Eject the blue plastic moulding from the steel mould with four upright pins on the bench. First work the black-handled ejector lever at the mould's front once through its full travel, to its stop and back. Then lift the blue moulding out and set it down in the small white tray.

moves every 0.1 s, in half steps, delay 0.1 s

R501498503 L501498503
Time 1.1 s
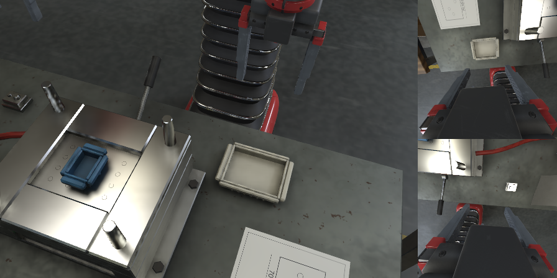C554 R411594391500600500406500534080e421526439 L523594346500600500406500534080e547531389

L497500505
Re500496493 L486502510503500499496e488488497
L473504516
Re503498495 L465504523504500498500e473464498
Re500498496 L457504528506500499500e465464499
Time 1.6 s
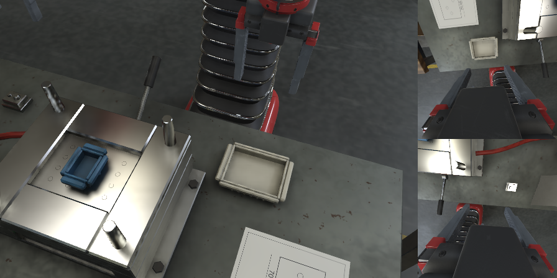C554 R411594391500600500406500534080e421525439 L520594348501600501406500534076e545529390

L452506532507500497496
L447508536507500497500
L442510537507500497500
L437512541508500498500
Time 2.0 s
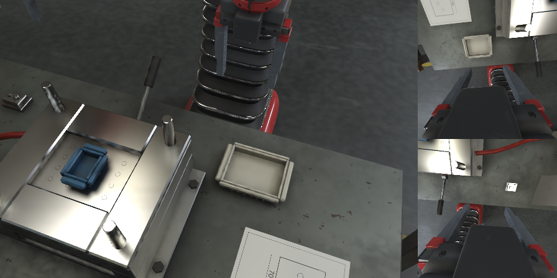C554 R411594391500600500406500534080e421525439 L512596352502600505406500534072e538525390

L433512543508500498496
L431514547509500496500
L427516549509500496500
L426520551510500495500
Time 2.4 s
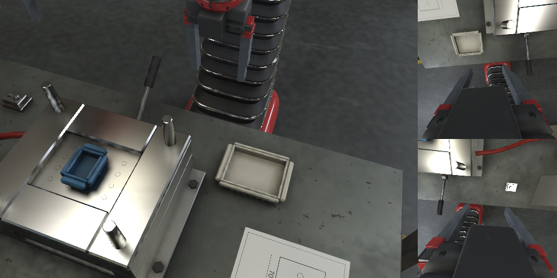C554 R411594391500600500406500533080e421525439 L501598359504599510406500534068e528526391

L425522552511500497496
L426524555511500497500
L429524555509500496500
L433526555509500496500e421512517
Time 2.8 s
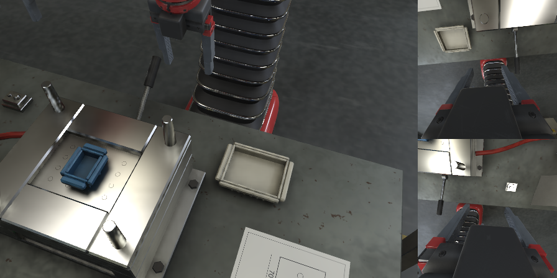C554 R410594391500600500406500534080e421525439 L486603368506598518406500534064e515528393

L436528557509500496496e425510519
L442530560509500496500e432518522
R503496502 L448532562509500496500e436516524
L456534560509500496500e444522522
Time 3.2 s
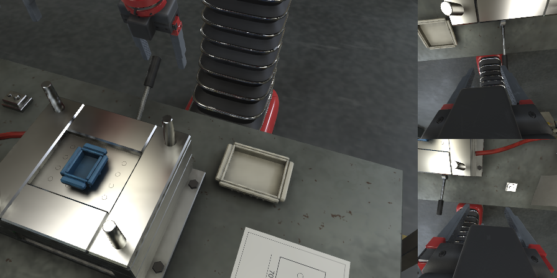C554 R410594391500600500406500534080e421526439 L476609377508597523406500533060e504530396

L464538558509500496496
Re501494494 L472544556508500495500e460544520
L478550550507502497500e464546520
L486548541507500497500e470542514
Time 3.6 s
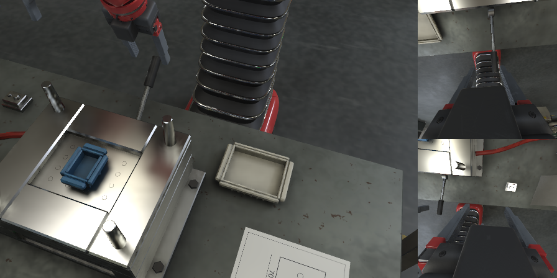C554 R410594391500600500406500533080e421525439 L470615385510596528406500533056e496534400

L491544534506500499496e482546510
L497540528504500500500e489546507
Re501500494 L502536523504500500500e492538505
L504526517
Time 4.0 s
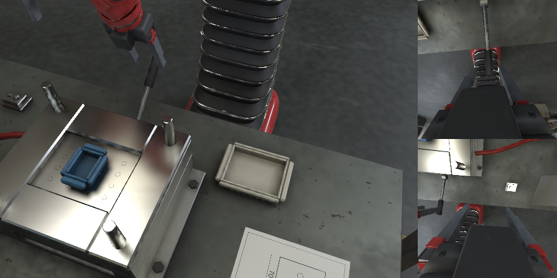C554 R410593391500600500406500534080e421525439 L468623390511594531406500534052e493539401

hold
L502500504500500500500
hold
hold
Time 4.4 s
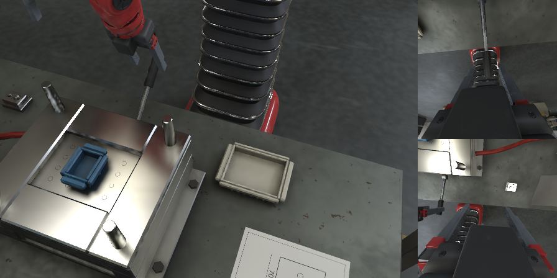C554 R410594391500600500406500534080e421526439 L468625391511594532406500533052e493540401

hold
hold
hold
L505496503
L507494504
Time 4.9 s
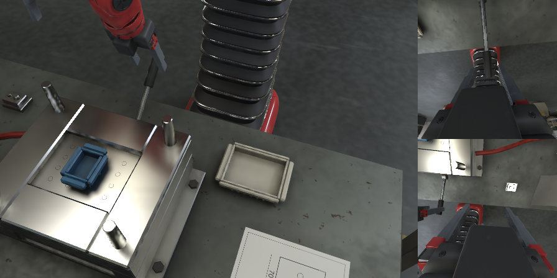C554 R410594391500600500406500534080e421526439 L468625392512594532406500534052e493540401

hold
hold
hold
L503508507
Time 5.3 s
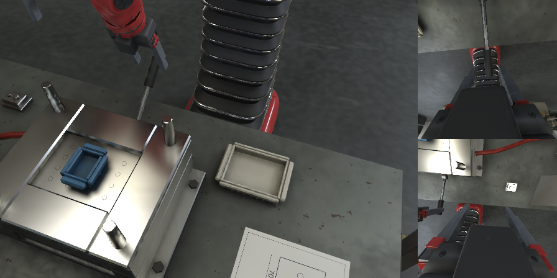C554 R410593391500600500406500534080e421525439 L469625392512594532406500534052e493538401

L504520512
L507532516
L508536517
L510538518
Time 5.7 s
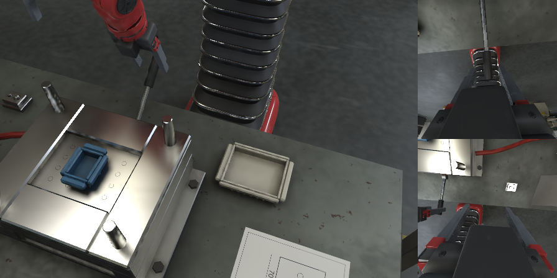C554 R410594391500600500406500534080e421526439 L469630394512594532406500534052e493540402

L508536517
L506528513
L505518510
L503508507
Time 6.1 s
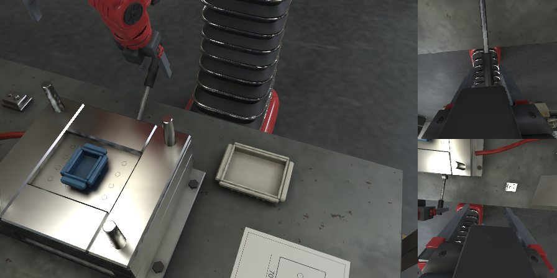C554 R410594391500600500406500534080e421526439 L470635396512594532406500534052e492542403

hold
hold
L503498502500500500460
L503498502500500500460
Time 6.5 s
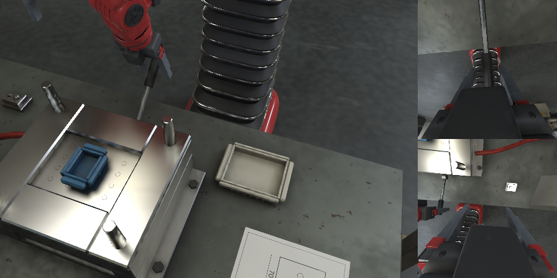C554 R410594391500600500406500534080e421526439 L470636396512594532406500534041e492543403

L503498502500500500460
L502498501499500502466
hold
hold
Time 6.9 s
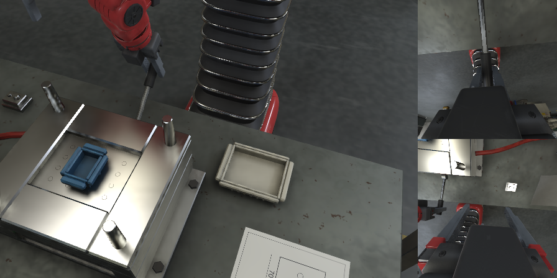C554 R410594391500600500406500534080e421525439 L470636396511594532406500534021e492542403

hold
hold
R503498502
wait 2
L504504505497500501500
L505510508493500503500
L505516510491500504500
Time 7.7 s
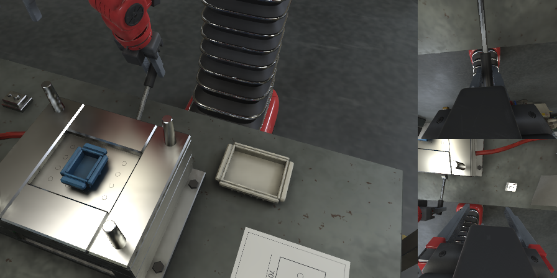C554 R410594391500600500406500534080e421526439 L470636396511594532406500534021e492541403

L505516510491500504500
L505516510492500502500
L505518510492502502500
L507520511492502502500
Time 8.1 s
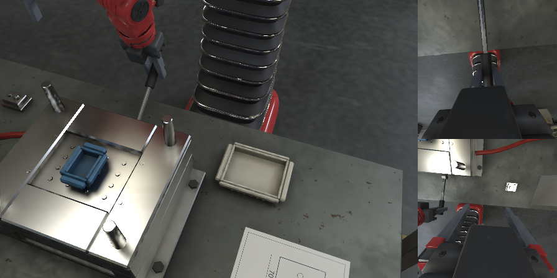C554 R410594391500600500406500533080e421526439 L470639398508596525406500533021e491538405

L507520511492502502500
L506514509494500501500
hold
hold
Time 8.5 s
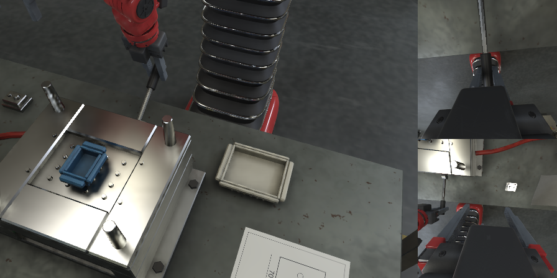C554 R410594391500600500406500534080e421526439 L470641398507598520406500534021e490536407

hold
L505508508500500500500
L506514509496500502500e507516504
L506518509494500501500
L506520509493500503500
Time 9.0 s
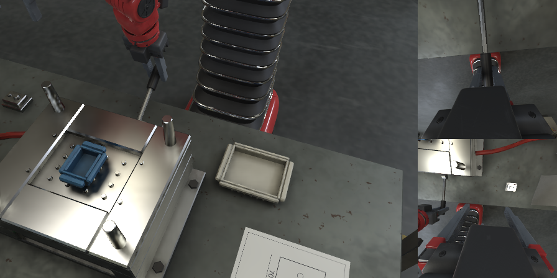C554 R410594391500600500406500534080e421525439 L470642399506598518406500534021e490536409

L506520509494500501500
L506520509494500501500e505518510
L506520509494500501500e505520510
L506520509494500501500e505520510
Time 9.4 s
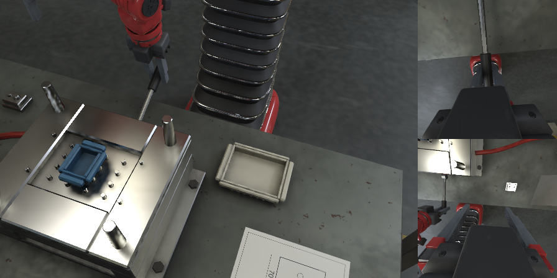C554 R410594391500600500406500533080e421526439 L471645399505599514406500534021e490537411

Le507516504
L506510506500500500500
hold
hold
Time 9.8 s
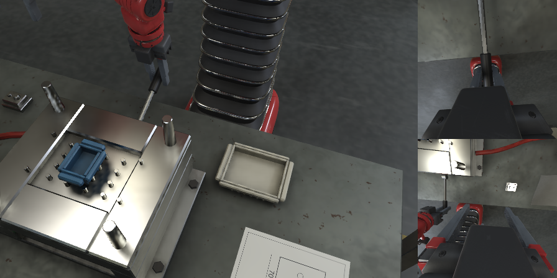C554 R410594391500600500406500533080e421525439 L471647400504599512406500534021e490538412

hold
L504508505499500502500
L506512506496500502500
L506518506493500503500e505518510
L507520504493500503500e508520510
